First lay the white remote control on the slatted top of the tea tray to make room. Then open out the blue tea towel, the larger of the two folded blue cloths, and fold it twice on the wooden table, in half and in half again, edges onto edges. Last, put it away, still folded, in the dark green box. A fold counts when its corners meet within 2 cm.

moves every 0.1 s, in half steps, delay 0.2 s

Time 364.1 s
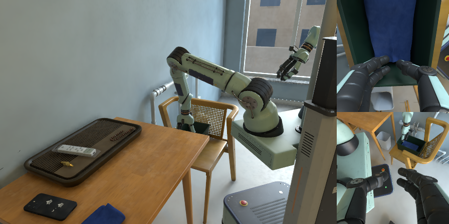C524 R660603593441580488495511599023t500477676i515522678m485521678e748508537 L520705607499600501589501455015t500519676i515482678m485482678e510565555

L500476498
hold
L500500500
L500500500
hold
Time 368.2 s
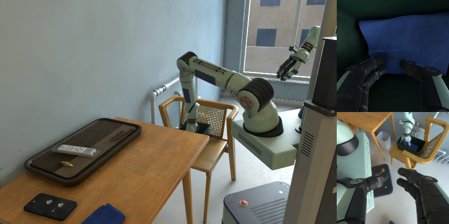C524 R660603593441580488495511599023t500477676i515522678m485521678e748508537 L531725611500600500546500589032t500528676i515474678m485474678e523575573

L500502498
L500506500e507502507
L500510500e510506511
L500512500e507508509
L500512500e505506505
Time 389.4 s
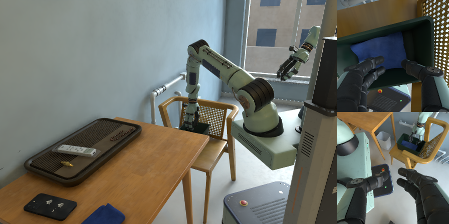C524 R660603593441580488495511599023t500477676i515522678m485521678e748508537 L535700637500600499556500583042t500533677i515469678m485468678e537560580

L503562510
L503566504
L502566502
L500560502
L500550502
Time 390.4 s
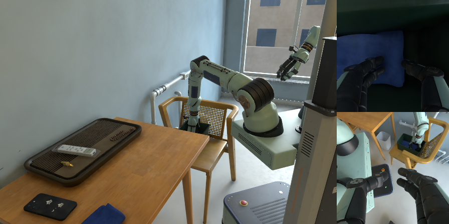C524 R660603593441580488495511599023t500477676i515522678m485521678e748508537 L537724641500600500546500589042t500533677i515469678m485468678e541583588

L500502500
L500506500
L500512500
L500512500
L500512500
L500512500
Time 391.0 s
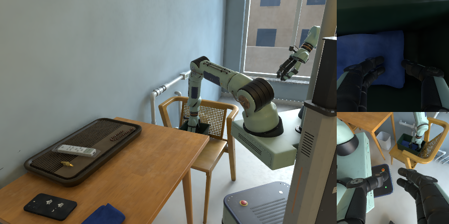C524 R660603593441580488495511599023t500477676i515522678m485521678e748508537 L537726641501600500546500589042t500533677i515469678m485468678e541584589

L500512500
L500512500
L500500500
hold
hold
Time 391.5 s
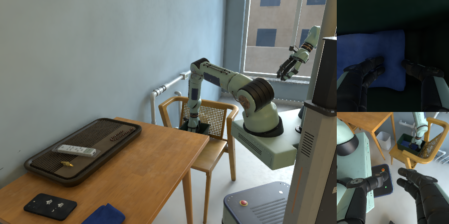C524 R660603593441580488495511599023t500477676i515522678m485521678e748508537 L537728641500600500546500589042t500533677i515469678m485468678e542586589

hold
Li500499500
hold
Lt500498500i500501500m500501500
Lt500495500i500504500m500505500
L500502500t500494500
Lt500494500i500505500m500505500
L500504500t500494500i500504500m500505500
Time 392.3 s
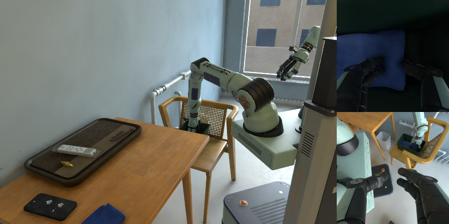C524 R660603593441580488495511599023t500477676i515522678m485521678e748508537 L537727641500600500546500589036t500529677i515471678m485471678e541586589

Lt500494500i500504500m500505500
Lt500494500i500504500m500505500
Lt500494500i500504500m500505500
Lt500494500i500504500m500505500
Lt500494500i500504500m500505500
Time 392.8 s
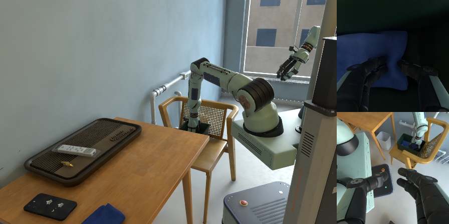C524 R660603593441580488495511599023t500477676i515522678m485521678e748508537 L537728641500600500546500589023t500521677i515476678m485476678e541586589

Lt500494500i500504501m500505500
L502504502t500494499i500504500m500506499
Lt500493499i500505500m500506499
Lt500493499i500506499m500506499
L500504500t500499499m500501499
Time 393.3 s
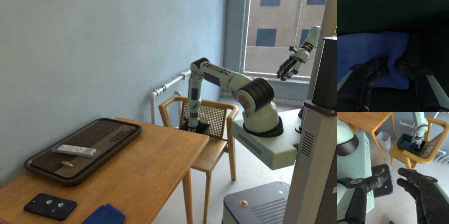C524 R660603593441580488495511599023t500477676i515522678m485521678e748508537 L537728641500600500546500589012t500514677i515479679m485480679e542586589

Lt500497498i500502499m500502499
Lt500493497i500505498m500505498
L502502500t500488496i500507498m500508498
Lt500487495i500509497m500510497
hold
L500504500
hold
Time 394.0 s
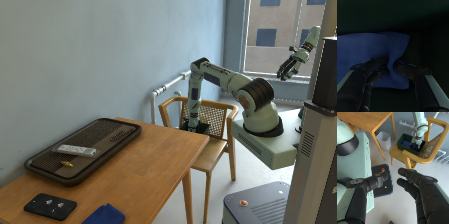C524 R660603593441580488495511599023t500477676i515522678m485521678e748508537 L537728641500600500546500589008t500511677i515481678m485481678e542586589

hold
L497476496
L495446491
L492420487
L494410483
L492406483
L489404481e489420467
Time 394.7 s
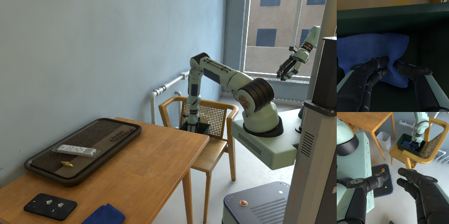C524 R660603593441580488495511599023t500477676i515522678m485521678e748508537 L536716639500600501546499589007t500511677i515482678m485482678e541572586

L489400477e488416459
L486394472e489414453
L486390470e493414448
L485388468e496414442
L485388466e497418438
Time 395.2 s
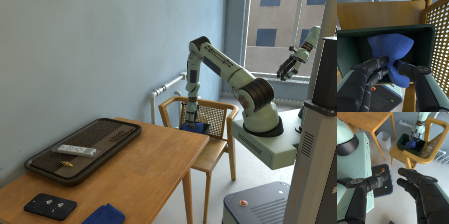C524 R660603593441580488495511599023t500477676i515522678m485521678e748508537 L533690633500600501546499589007t500511677i515482678m485482678e538549575

L485388464e499422436
L485390464e501428433
L487394463498502500500e503434433
L491414465498518500500
L494436471498538500500
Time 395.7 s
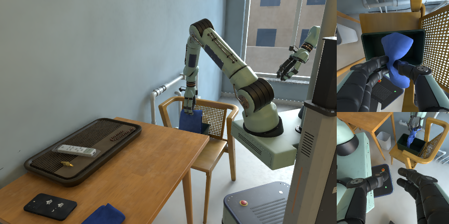C524 R660603593441580488495511599023t500477676i515522678m485521678e748508537 L530661624500600501546499589007t500511677i515482678m485482678e539529557

L497456476498554500500
L499464480498562500500
L501468478498566500500
L503468477498566498500
L503472475498566498500
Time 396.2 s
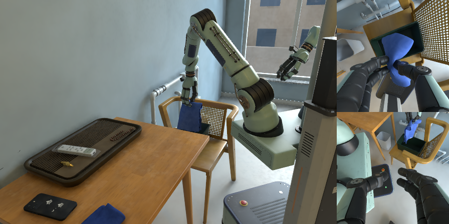C524 R660603593441580488495511599023t500477676i515522678m485521678e748508537 L529648617500600501574500568007t500511677i515482678m485482678e538522548

L502474473500566500500
L502478473500566500500
L502480469500564500500
L502484469498564500500
L502486467498566500500e491492467
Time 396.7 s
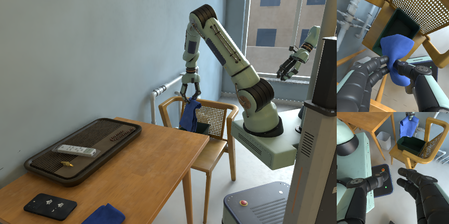C524 R660603593441580488495511599023t500477676i515522678m485521678e748508537 L529640611500600501599500515006t500510676i515482678m485482678e537518539

L502490467500566500500
L501494465500566500500
L501496465498566500500
L503498465498566498500
L501500464498566498500
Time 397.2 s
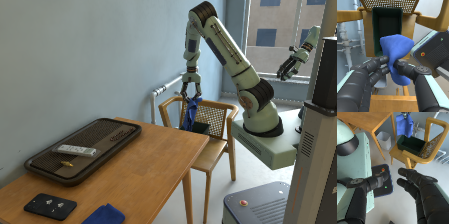C524 R660603593441580488495511599023t500477676i515522678m485521678e748508537 L530637602499600501590501457006t500510676i515482678m485483678e535515530

L501500462500566498500
L501498462500564500500
L501498462500564500500
L498500454500566500500
L492500445498566500500
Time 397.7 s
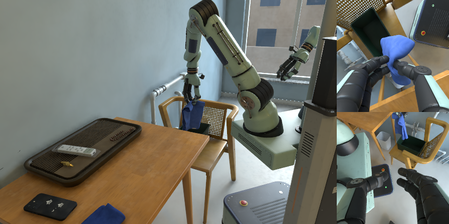C524 R660603593441580488495511599023t500477676i515522678m485521678e748508537 L530637592500600500546500411005t500510676i515482678m485483678e536512521

L491500437498566500500
L489500435500566498500
L487500433500566498500
L485500433500564500500
L480500430498554500500
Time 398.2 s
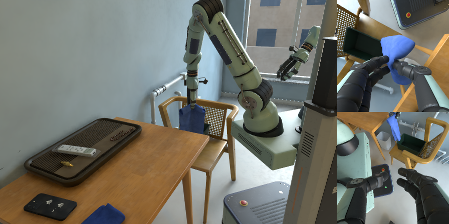C524 R660603593441580488495511599023t500477676i515522678m485521678e748508537 L528637578500600500495500400005t500510676i515482678m485483678e538509512

L475498423498540500500
L468498414500522500500
L463500404
L458500403
L459500405498500500500
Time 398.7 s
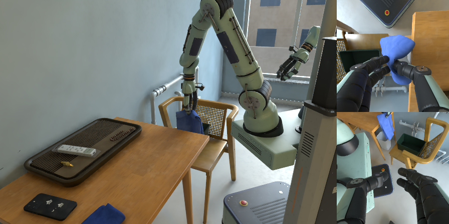C524 R660603593441580488495511599023t500477676i515522678m485521678e748508537 L522637559500600500455500411005t500510676i515482678m485483678e545504501

L459500405
L458500403
L456502403
L457506405
L458512413
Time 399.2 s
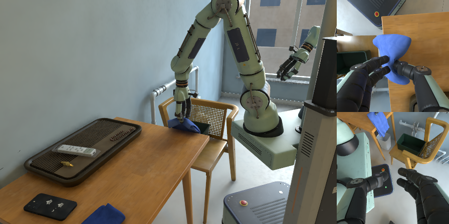C524 R660603593441580488495511599023t500477676i515522678m485521678e748508537 L510637531500600500455501411005t500510676i515482678m485483678e554501492

L462516418
L463518422
L463520424
L464522426
L464524426
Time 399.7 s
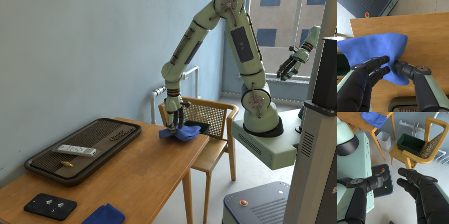C524 R660603593441580488495511599023t500477676i515522678m485521678e748508537 L500641509500600500455500411005t500510676i515482678m485483678e551502491

L462524427
L464524428
L469522438
L477516451
L486508474
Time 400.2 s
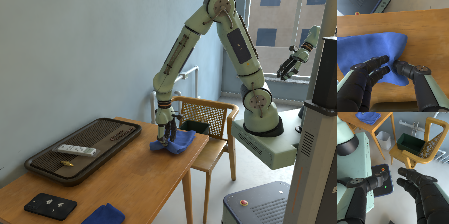C524 R660603593441580488495511599023t500477676i515522678m485521678e748508537 L491647492500600500455500411005t500510676i515482678m485483678e543506490

hold
L500500500
hold
hold
hold
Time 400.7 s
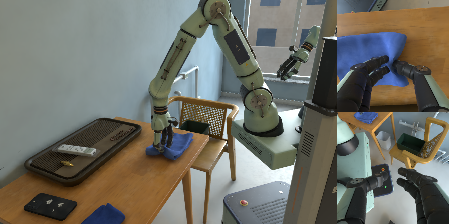C524 R660603593441580488495511599023t500477676i515522678m485521678e748508537 L488649486500600500455500411005t500510676i515482678m485483678e540507490

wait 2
Lt500497497i500505498m500503498
Lt500509500i500497500m500496500
Lt500517500i500492500m500491500
Lt500517501i500491501m500490501
Lt500513500i500493500
Lt500505500i500497500
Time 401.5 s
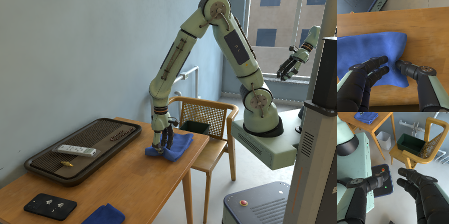C524 R660603593441580488495511599023t500477676i515522678m485521678e748508537 L488649486500600500455500411027t500524676i515476678m485476678e540507490

Lt500501500m500499500
Lt500499500
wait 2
L500474500
L500450500
L503440506500494500500
L506450511500484500500
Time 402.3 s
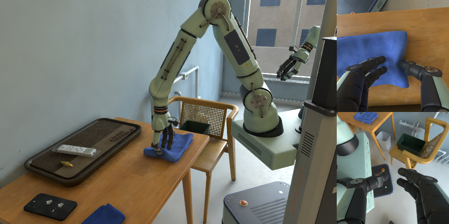C524 R660603593441580488495511599023t500477676i515522678m485521678e748508537 L488647486500600500455500411034t500529676i515473678m485473678e541507490

L506466515500466500500
L508478517502448500500
L509486519502438500500
L509488521500434498500
L510490525500434498500
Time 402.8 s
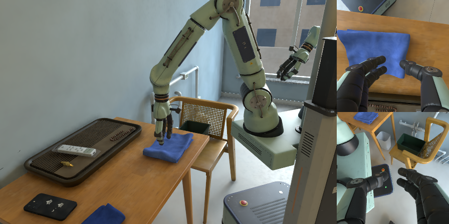C524 R660603593441580488495511599023t500477676i515522678m485521678e748508537 L489636489499600500476500403034t500529676i515473678m485473678e551502489

L510490525500434500500
L511492525500436500500
L511492525500436500500
L511492525502434500500
L511492525502434500500e511494509
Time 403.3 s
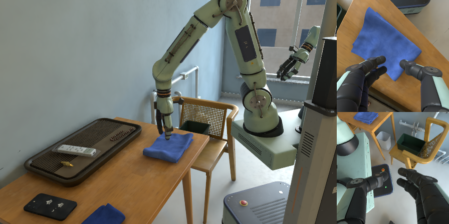C524 R660603593441580488495511599023t500477676i515522678m485521678e748508537 L492633495500600500539500408034t500529676i515473678m485473678e555501489

L511494525500434500500
L511498525500434500500
L511500525500434500500
L511500521502434500500
L509502521502436500500
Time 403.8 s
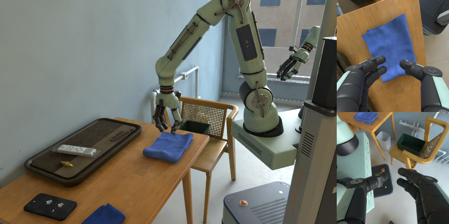C524 R660603593441580488495511599023t500477676i515522678m485521678e748508537 L495632502499600500584500446034t500529676i515473678m485473678e558499490

L509504521500436500500
L511504521500434500500
L511504521500434500500
L509506519502436500500
L509508519502436500500
